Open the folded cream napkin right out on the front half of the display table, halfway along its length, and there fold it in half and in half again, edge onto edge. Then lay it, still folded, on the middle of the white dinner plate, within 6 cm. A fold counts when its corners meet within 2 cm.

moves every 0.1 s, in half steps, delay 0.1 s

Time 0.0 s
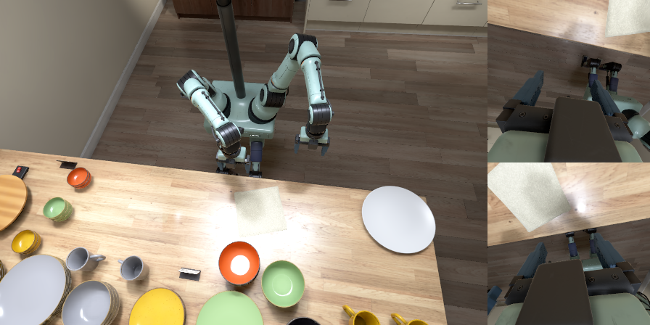C561 R479740375500600500401500515094e441689440 L553739392500600500401500515094e546675466

hold
R500496500 L500496500
R500484500e500484500 L500484500e500486500
R499468498e500468500 L499468498e502470499
R499452498e500450500 L499452498e502454499
R499440496e499446498 L499440498e502450499
R499434498e499444498 L499436498e500448500
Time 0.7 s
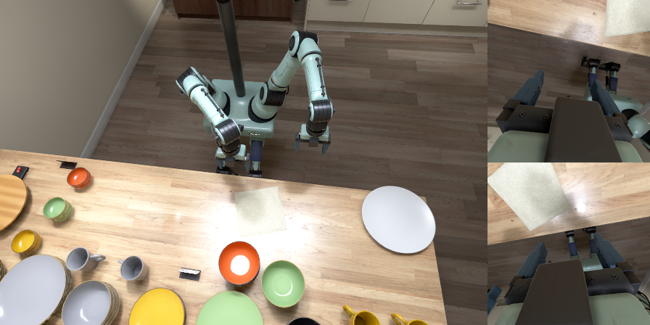C561 R478735375500600500401500515094e441685440 L553735392500600500401500515094e546671466

R502438499e498442499 L499438498e500448500
R502444499e495440497 L499444498e500446500
R501446498e495436497 L499446498500500500500e500444500
R499446496498500501500e493432498 L501446498e498442501
R499446496e491430498 L499446498e498442501
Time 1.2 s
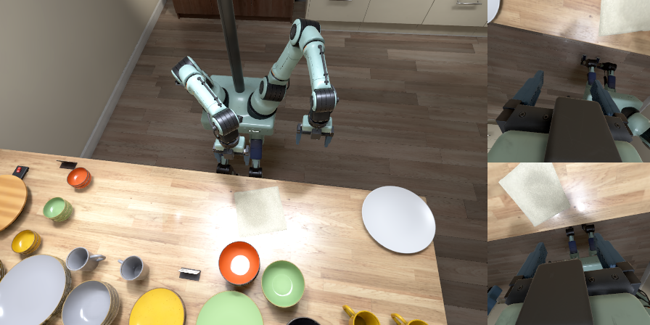C561 R479722375500600500401500515094e440672439 L553721392500600500401500515094e546659466

R499446498e489430497 L499448498e498442501
R500448500e488428495 L499450498e500442500
R500454500e486426494 L500454500e498442501
R501466502502500499500e483424493 L501464502e498444501
R499480504e486442494 L501478504e499458502
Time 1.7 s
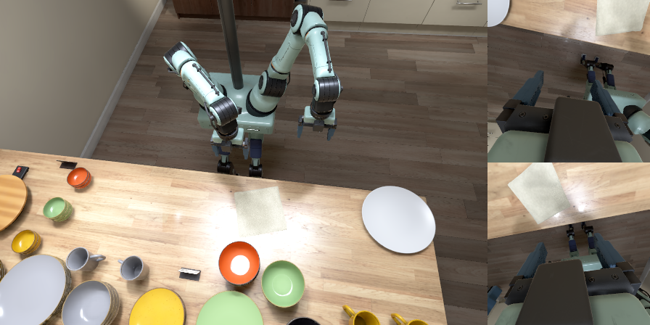C561 R478710375500600499401500515094e438656438 L552710392500600500401500515094e546647466

R500494506 L502494506
hold
hold
R501494504
hold
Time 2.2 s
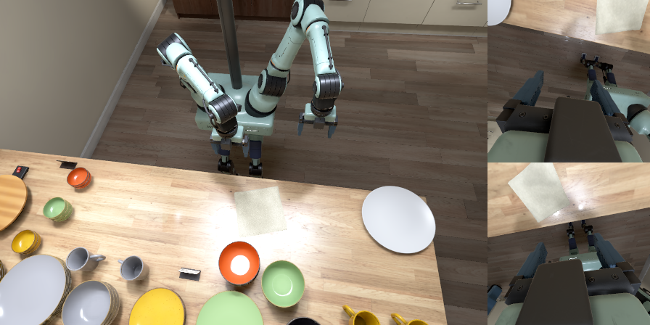C561 R479708376500600500401500515094e436649438 L553708393500600500401500515094e545641467

hold
R473520485500500500460 L468526472496498501460
R447540478500500500460 L439552452490496501460
R424556469500500500460 L415574432486494502460
R420558464502500499467 L410576425485492500464
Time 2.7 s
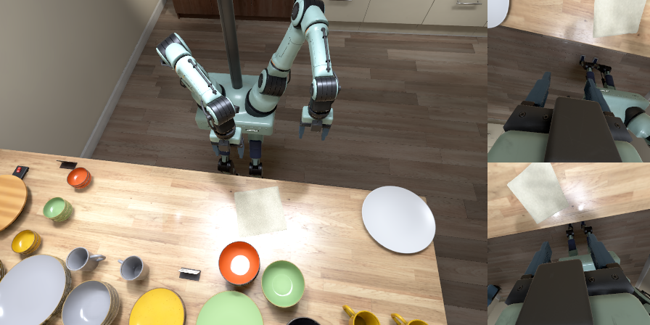C561 R475711374500600500401500515059e435649437 L549711389500600498401500514054e545641464

R422558465 L411578427484492503500
R425558466 L411578429484494503500
R426558468 L412578431484494503500
R426556468 L409576427484494501500
R427554468 L411578427484492501500
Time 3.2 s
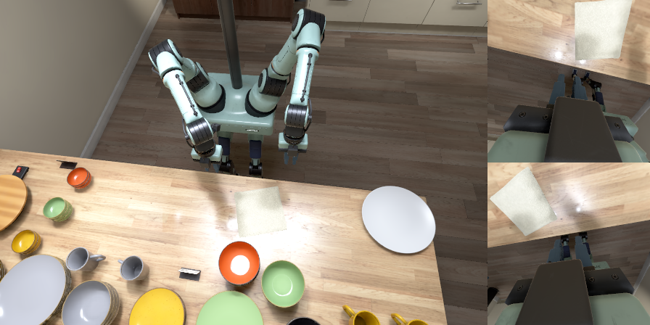C561 R458724366500600501401500515026e428652433 L529728373499599487400500509018e544643449

R432552470 L414578424484492503500
R439548472 L418578422484494503500
R444546475 L419576418486494502500
R449542478 L423578417487496500500
R454540480 L424578414487496500500
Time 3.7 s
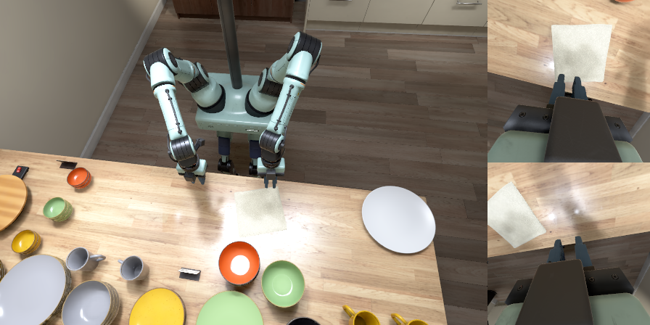C561 R442736359500600501401500515026e423657428 L509747355499597476400500503018e537652424

R461536482 L428578413487496500500
R464534484 L429578411488494502500
R466530485 L432578408490494501500
R468532485 L432578408489494499500
R469530486 L432578408489496499500
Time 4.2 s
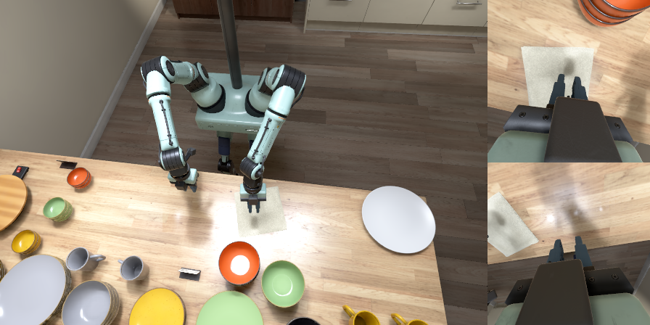C561 R435743356500600501401500515026e421660425 L495763338500595469400500500018e526663408

R471530488 L435572415487496500500
R479520492 L457550440
L478524469
hold
hold
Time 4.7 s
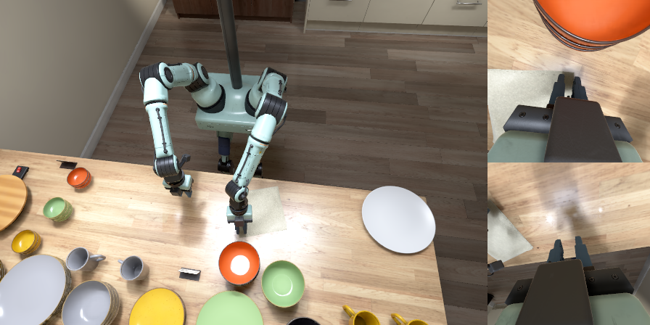C561 R429749354500600501401500515026e419663422 L483777323501593463400500497018e513678397

hold
hold
hold
L502522499
L502542501
L502550501
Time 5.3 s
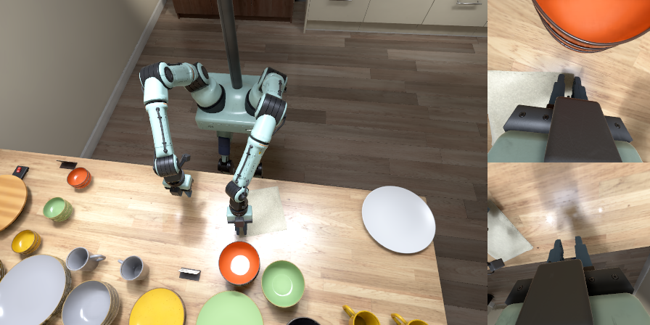C561 R429749354500600500401500515026e419663423 L483780323501593463400500497018e512680396

L502538499
hold
L500508500
L500504500499500498500
hold
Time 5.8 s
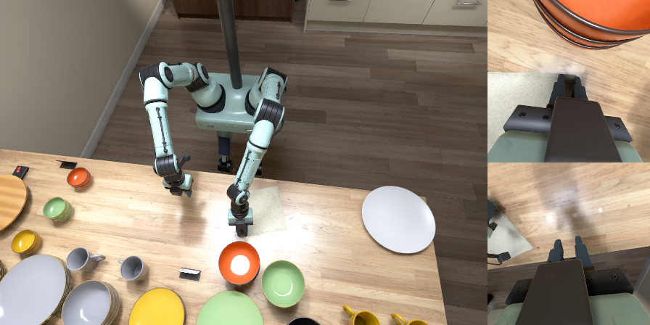C561 R429749354500600500401500515026e419663423 L483784323501593463400500497018e511682395

hold
L500504500500500500491
L500504500500500500491
L500504500500500500495
hold
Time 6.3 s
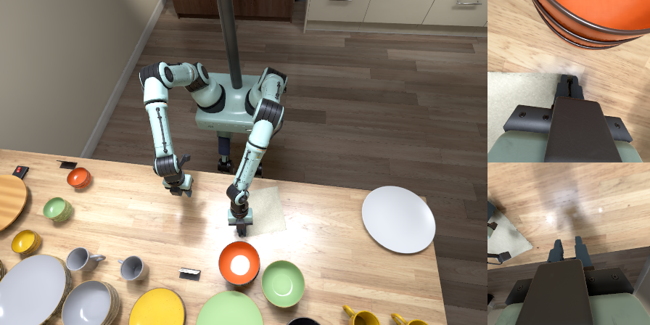C561 R429749354500600500401500515026e419663423 L483784322501593462400500497002e511682395

hold
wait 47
L507486510500516500500
R501500498500498500500 L512470519500532500500
R503500497 L518452526500544500500
R508500498498496501500 L517446528500546500500
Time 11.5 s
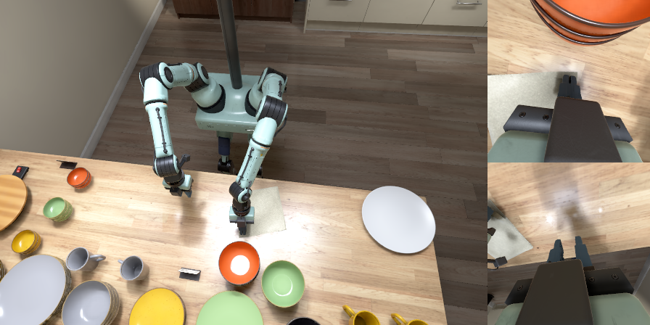C561 R429749353500600500401500514026e419663422 L485780325496592462401500512002e517678397

R513504494 L518440530502544499500
R519506492500496500500 L518432532502540499500
R525510486500496500500 L523422535502536499500
R529512485500494500500 L524416537502532499500
R535514483500494500500 L524412537502530499500
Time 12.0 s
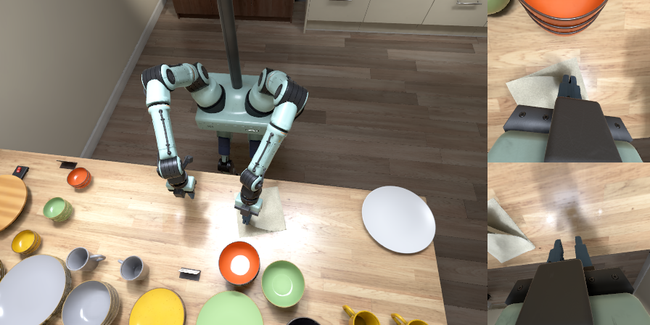C561 R433750352500600500401500512026e421664421 L489766331486593465408500538002e529670402

R536512481500494500500 L524410537502530499500
R540516480 L526412536502530499500
R543516476498496501500 L527416540502530499500
R559524466490494501500 L529436541506522498500
R573530453477494501500 L532460543509514495500
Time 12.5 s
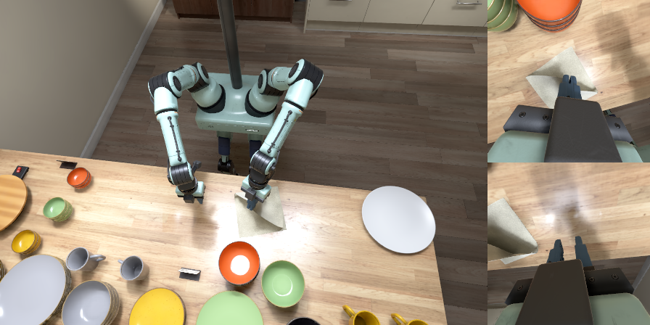C561 R441753347500600500400500508026e425668417 L494747340479593470419501558002e541661414

R589538442467494502500 L534486542510508493500
R596542437463494503500 L534504542512504490500
R600544436465494502500 L537518545512500490500
R598548437471494500500 L540532549514498490500e514496510
R595554442479496500500 L543546552514500490500
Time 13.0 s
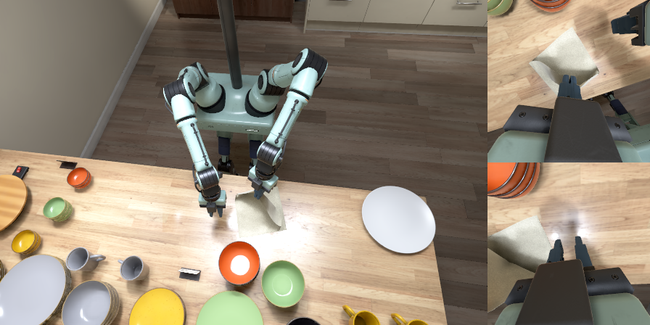C561 R463762333499597475400500503026e440675412 L503746350484597479421501562002e544656421

R594562446490496501500 L544560556515500489500
R594566451 L547570557515500489500
R587564455500496500500 L544570556515500489500
R560544471 L531550539
R529522485
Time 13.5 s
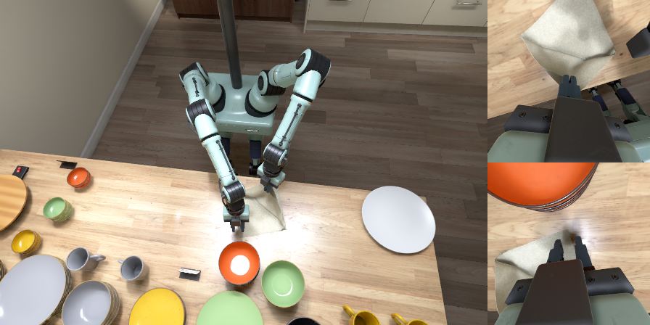C561 R481775324499596471400499501026e452691406 L511759361491599489422500562002e547657421

hold
hold
R500500500
hold
hold
